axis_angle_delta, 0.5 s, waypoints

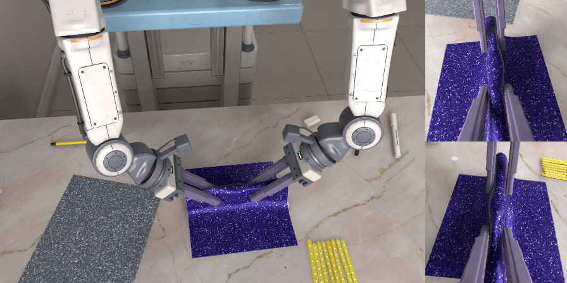R 715 32 804, -4 71 -71, 100 5 0, 18. L 711 120 803, 4 -71 -71, -100 -5 0, 22. Camera 1120 -5 1475, -63 6 -78, 9 100 0

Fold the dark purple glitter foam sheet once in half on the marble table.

right position: 0.0 0.0 -1.7; rotation: -0.12 0.94 0.33 0.1; gripper: 6.6
left position: -0.1 0.0 -3.3; rotation: -0.64 0.61 -0.47 0.1; gripper: 6.6
